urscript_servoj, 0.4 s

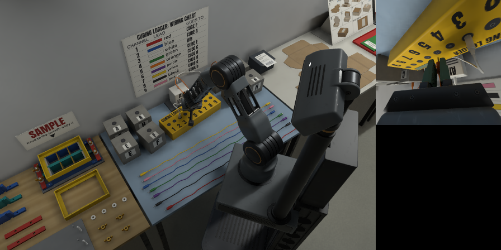R joints 29 35 117 -82 16 110, 456 -276 108, 24 -44 -86, 88 48 0, 11. Torso joints 549. Base. Camera 79 667 1242, 24 -57 -78, -94 -34 -4
servoj([0.5046, 0.6049, 2.0398, -1.4283, 0.2717, 1.9226])
rq_move(226)
set_torso([0.549])
set_base([0.000, 0.000, 0.0000])

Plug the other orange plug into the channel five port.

servoj([0.5051, 0.6251, 2.0405, -1.5021, 0.2692, 1.9985])
rq_move(254)
set_base([0.000, 0.000, -0.0003])
